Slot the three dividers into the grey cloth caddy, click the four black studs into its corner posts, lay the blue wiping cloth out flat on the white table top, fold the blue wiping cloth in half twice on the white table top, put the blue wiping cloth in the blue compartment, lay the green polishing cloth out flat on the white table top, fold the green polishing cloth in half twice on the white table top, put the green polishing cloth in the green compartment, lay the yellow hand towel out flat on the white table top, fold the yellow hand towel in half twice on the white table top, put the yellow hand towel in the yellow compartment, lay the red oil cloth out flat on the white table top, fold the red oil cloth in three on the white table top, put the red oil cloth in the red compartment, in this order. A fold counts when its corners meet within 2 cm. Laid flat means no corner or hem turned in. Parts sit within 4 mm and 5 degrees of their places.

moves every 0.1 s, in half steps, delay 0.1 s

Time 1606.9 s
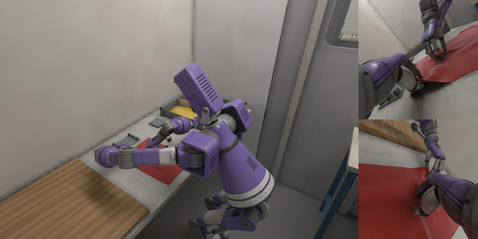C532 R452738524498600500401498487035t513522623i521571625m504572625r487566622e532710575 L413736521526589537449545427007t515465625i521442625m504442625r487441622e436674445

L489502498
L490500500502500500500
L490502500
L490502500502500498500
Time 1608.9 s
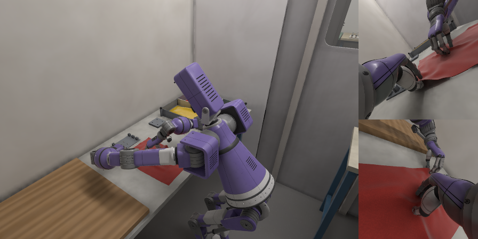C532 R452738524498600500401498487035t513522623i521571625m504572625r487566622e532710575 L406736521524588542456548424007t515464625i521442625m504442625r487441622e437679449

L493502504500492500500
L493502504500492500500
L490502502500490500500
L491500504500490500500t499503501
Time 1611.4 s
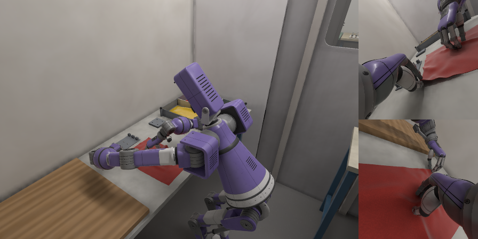C532 R452738524498600500401498487035t513522623i521571625m504572625r487566622e532710575 L400736523518589542464546419002t515462624i521445625m504444625r487445622e437679449

L498502500496516501500t502484494i499509497e527548592
L504502501498510500500m500503499
L504502499m500503499
Lt502486494i499510496r500501500
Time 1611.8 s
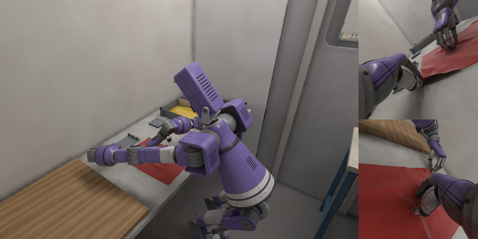C532 R452738524498600500401498487035t513522623i521571625m504572625r487566622e532709575 L400736523521590538455544422000t515458623i521445625m504446624r487448622e441686464

Lt502485494m500503499
hold
hold
L500500500i500511496m500503499r500501500
hold
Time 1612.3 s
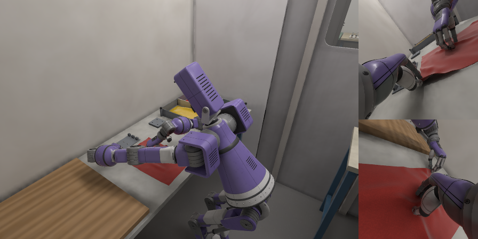C532 R452738524498600500401498487035t513522623i521571625m504572625r487566622e532709575 L400736523522590538455544422000t515458623i521445625m504447624r487449622e441686464

hold
Lm500502499
Li498511496
Lr500501500
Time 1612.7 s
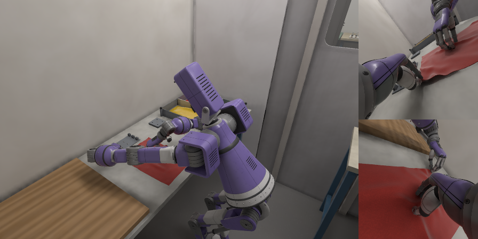C532 R452738524498600500401498487035t513522623i521571625m504572625r487566622e532709575 L400736523522590538455544422000t514453621i522446625m504449623r487450622e441685463

hold
hold
hold
Lm501502499
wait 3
L498500500497500503500
L500500502493498504500
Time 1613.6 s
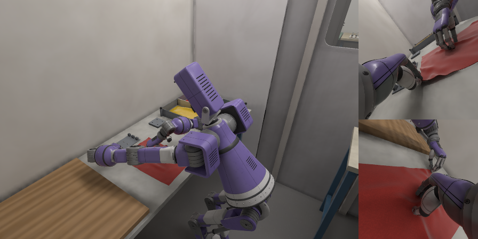C532 R452738524498600500401498487035t513522623i521571625m504572625r487566622e532709575 L400736523522590538455544422000t514453621i521446625m505449623r487451622e441685463

L502500502489496507500
L504502499485496507500
L502502500483496508500
L500502502484496510500
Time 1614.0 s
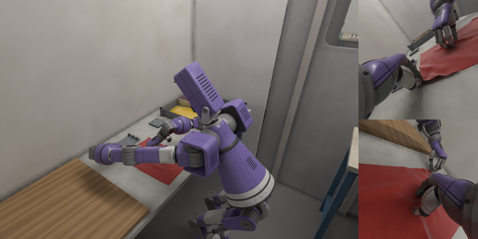C532 R452738524498600500401498487035t513522623i521571625m504572625r487566622e532709575 L400737523517594531455535418000t514453621i521446625m505449623r487451622e438678455

L501502504486496509500
L503500503486496509500
L503500503484496510500
L503502503483496508500
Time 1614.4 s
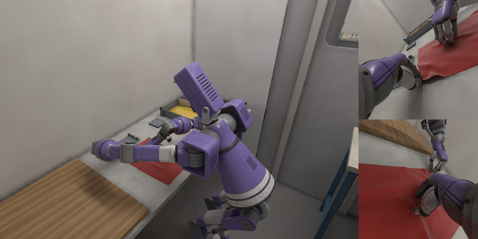C532 R452738524498600500401498487035t513522623i521571625m504572625r487566622e532709575 L401737523510597520456522413000t514453621i521446625m505449623r487451622e437672452

L505502503483496508500
L505502503484496510500e497484497
L503502503487496507500
L500502502491498504500
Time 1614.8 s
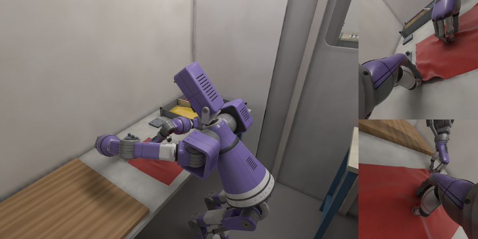C532 R452738524498600500401498487035t513522623i521571625m504572625r487566622e532709575 L401738523502600508458508410000t514453621i521446625m505449623r487451622e437667452

L500502502
hold
hold
L500502498t503491497i499510496m500501500r500499500
L497502497t502499500i500504498m500498501r500496500
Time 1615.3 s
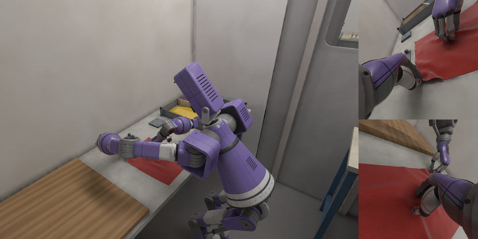C532 R452738524498600500401498487035t513522623i521571625m504572625r487566622e532709575 L401738523501600504458504409000t514453621i521446625m505449623r487451622e437666453

L497502495t502510503i500496500m499493502r500492500
L496502493t501511503m499494501r500492500
L496502493t502518503i499491500m500491501r500492499
L494502493t501508501i500495500m500497500r500496500
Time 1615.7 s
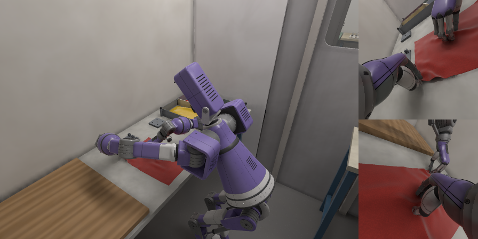C532 R452738524498600500401498487035t513522623i521571625m504572625r487566622e532709575 L401738522501600504458504409001t515460623i521443625m504443625r487444622e437666452

L494502493t500510500i500491500m500494500r500493500
L496504493t500506500i500498500m500498500r500496501
L496504493t500512500i500494500m500493500r500492500
L497504495t500513500m500494500r500493500
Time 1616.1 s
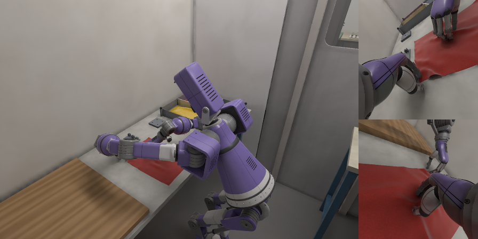C532 R452738524498600500401498487035t513522623i521571625m504572625r487566622e532709575 L400738520501600504458504409018t515469624i521435625m504437625r487437622e436666451

Lt500512500i500495500
Li500498500
Lt500505501m500499500
Lt500503501
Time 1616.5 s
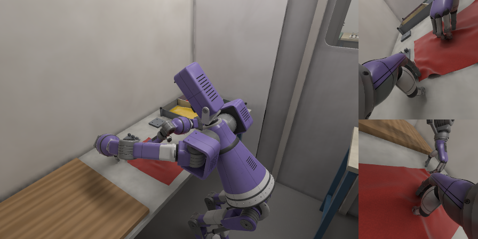C532 R452738524498600500401498487035t513522623i521571625m504572625r487566622e532709575 L400738520501600504458504409033t515480623i521431625m504431625r487430622e436666451

Lt500502501
L498506498t500501501
L496506499t500500501
L496506499t499500501
L494506499t499500501
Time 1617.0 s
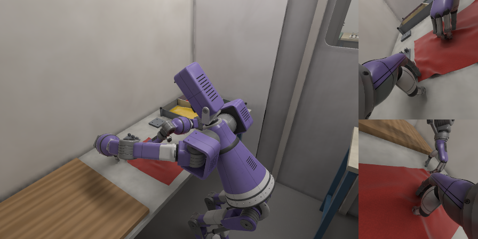C532 R452738524498600500401498487035t513522623i521571625m504572625r487566622e532709575 L400737520500600504458504409033t516479624i521431625m504431625r487430622e436666451

L494506499t498500501
Rt502499501 L493508497t497500501
L493508497
L494506499t496501500
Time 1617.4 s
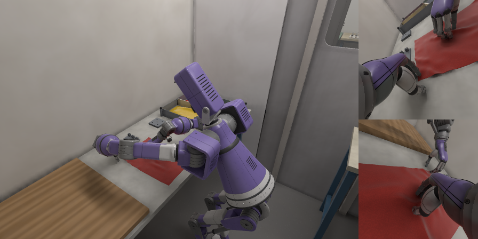C532 R452738524498600500401498487034t513522624i521571625m504572625r487566622e532709575 L399737519501600504458503409030t518475625i521431625m504431625r487430622e437666452

Lt495502500
hold
Lt495502500
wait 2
R498502500 L498500498t497502499
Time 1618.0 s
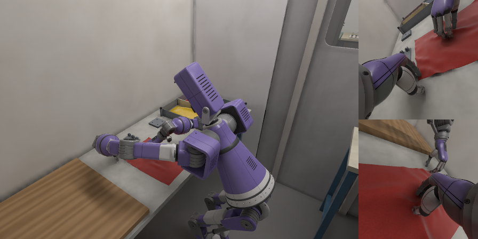C532 R452738524498600500401498487034t513522624i521571625m504572625r487566622e532709575 L398737519500600504458503409030t514475625i521431625m504431625r487430622e437667452

R498496500 L496494499
R498486500 L498484500t500501499
R500476502 L502474500t502500500m500499500
R505472505500502502500t500495500i500506500m500505500r500509500 L503472497504498499500t503499500
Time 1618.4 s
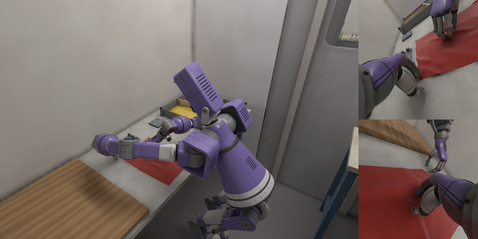C532 R452735524498600500401498487035t515521624i521571625m504572625r487566622e532709575 L398735519501600504458504409031t512477624i521431625m504431625r487430622e436666452

R507474511500504502500t500493500i500508500m500508500 L502474498508494498500t502502500i500497500m500497500r500497500
R508476519499504504500r500509500 L507476494517490494500
R512478526499506506500m500503500r500507500 L510476492525488492500t501503500i500496500m500497500r500497500
R514478526499508506500 L514476489528488490500t501503500m500497500r500498500
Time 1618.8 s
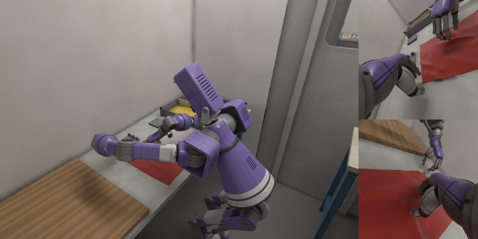C532 R453730527495600499401495490049t515515624i521579625m504579625r487576622e533707577 L399729518503599513464513408035t514479624i521428625m504428625r487427622e436663445

R512478526499510506500 L514478491528488490500t500503500i500497500m500497500r500497500
R512478528499510506500e521488520 L514478489528486490500t500503500i500497500m500497500r500497500
R513478530499508506500 L513476487528486490500t500503500i500497500m500497500r500497500
R512478528501508506500 L516480488527486492500t500504500i500497500m500497500r500497500
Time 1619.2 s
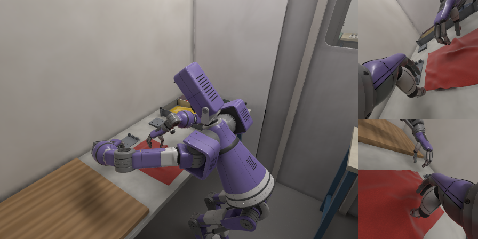C532 R456725533490599500401490497050t515514624i521579625m504579625r487580622e538706581 L402724517507594534474535410042t515482624i521424625m504424625r487424622e437665431

R510480528501508506500t500499500i500501500m500501500r500501500 L516484490527486492500r500497500
R511484530499510506500 L519482494523482493500t500503500i500497500m500497500r500497500
R513484532499512506500t500498500i500502500m500502500r500502500 L522482497517478494500r500497500
R514484534501512504500 L526484505512474497500t500503500i500497500m500497500r500497500
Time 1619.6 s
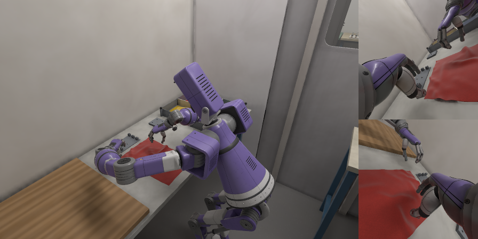C532 R458721540485599500401485504051t515514624i521580625m504580625r487581622e543704585 L406719516507586551488552415049t515485624i521421625m504421625r487421622e440668418

R513484538501512504500t500498500i500502500m500502500r500502500 L528488508510470500500
R512486536501514504500t500498500i500502500m500502500r500502500 L530488508508468500500t500503500i500497500m500497500r500497500
R512490534500514502500t500498500i500502500m500502500r500502500 L532488505508468500500
R511492532500514502500t500498500i500502500m500502500r500502500 L532488507508470500500t500503500i500497500m500497500r500498500
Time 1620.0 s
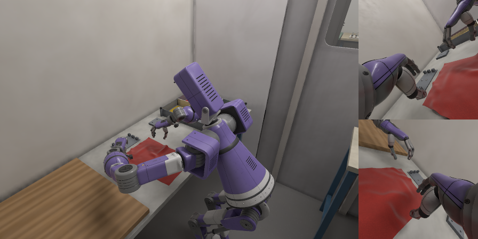C532 R461717548482598503403482513056t515512624i521582625m504582625r487583622e548703587 L412716518494582557508558419055t515488624i521418625m504418625r487417622e444669408

R510490535501514504500t500498500i500502500m500502500r500502500 L533490509506470501500r500498500
R508488535501514504500t500497500i500503500m500503500r500503500 L533490511502470500500t500503500i500497500m500497500r500497500
R508488535501514504500i500502500 L533490511497470497500m500498500
R506490536501514504500t500497500i500503500m500503500r500503500 L534488515493468497500t500503500i500497500m500497500r500497500
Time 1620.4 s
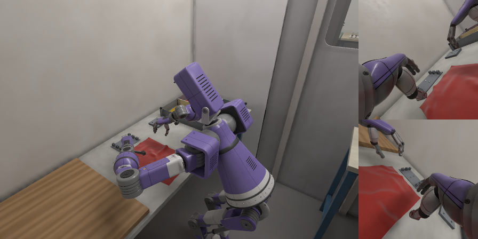C532 R463715555480598505405479524061t515509624i521585625m504585625r487586622e552702589 L419714519481580557526560424061t515491624i521415625m504415625r487414622e447671403

R502488536503512503500 L533488517491468498500m500499500
R502488534503512503500t500497500i500503500m500503500r500503500e510488508 L529490518491470496500t500503500i500497500m500497500r500497500
R501490533501514504500 L529490518491470496500i500499500m500498500r500499500
R503494530501514504500t500496500i500504500m500504500r500504500 L526492517486474493500t500504500i500496500m500496500r500496500
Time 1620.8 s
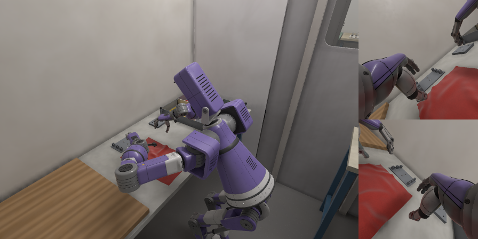C532 R464713563478597508408476533067t515506624i521588625m504588625r487589622e555701591 L425712523472584546545554429067t515494624i521412625m504412625r487411622e444668408

R502494526503512505500i500502500m500502500r500502500 L522494516481480488500t500502500i500498500m500498500r500499500e479466554
R501494524503510505500t500495500i500504500m500504500r500504500 L518496515478482484500t500504500i500495500m500496500r500495500
R501496522501510506500t500498500i500502500m500502500r500502500 L515498513478484484500t500502500i500499500m500498500r500498500
R500498518501508504500t500497500i500503500m500503500r500503500 L512500510483488487500t500504500i500497500m500496500r500496500
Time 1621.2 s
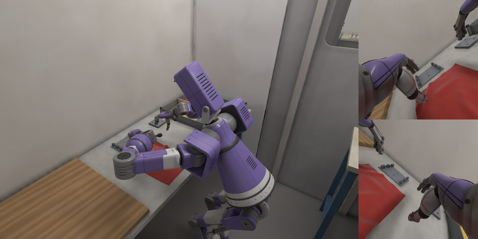C532 R464711569475596511413472540075t515502624i521592625m504592625r487593622e557699591 L430711525474592530561539431074t515498624i521408625m504408625r487408622e440662420

R499496513502506502500 L510498508488492490500i500498500
R499498506 L507500505493494495500
L502500502498498498500
hold
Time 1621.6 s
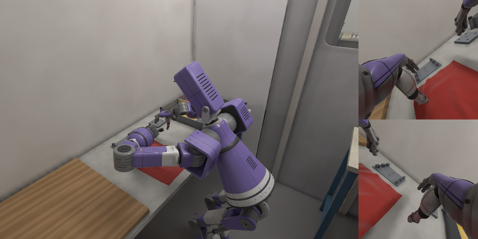C532 R464711572474596513415471543079t515500624i521594625m504594625r487594622e558699591 L432711526478595521567530432080t514501624i521406625m504406625r487405622e438659427

hold
hold
hold
Le499524496
Le498548492
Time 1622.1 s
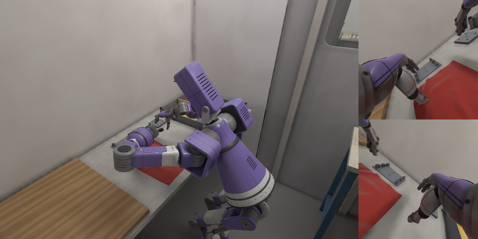C532 R464711572474596513415471543079t515500624i521594625m504594625r487594622e558699591 L432711526478595521567530432080t514501624i521406625m504405625r487405622e438659427

Le499556496
Le501554496
Le503556497
Le504554499
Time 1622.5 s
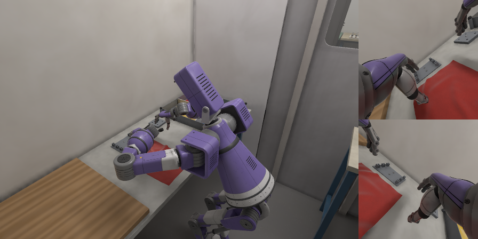C532 R464711571474596513415471543079t515500624i521594625m504594625r487595622e558700591 L432711526478595521567530432080t514501624i521406625m504405625r487405622e438670426

Le506556501
Le509558504
Le510556506
Le512558508
